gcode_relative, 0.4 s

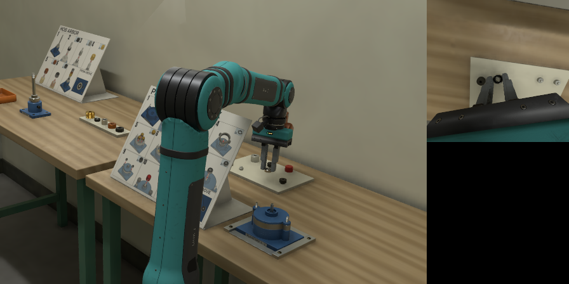R 516 -357 58, -8 6 -100, 61 79 0, 21. Base. Camera -1027 165 696, 92 -21 -33, -20 -98 5

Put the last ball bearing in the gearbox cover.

G91 G1 X-80.1 Y-6.1 Z29.1 A-6.3 B-5.3 C0.3 S12.7
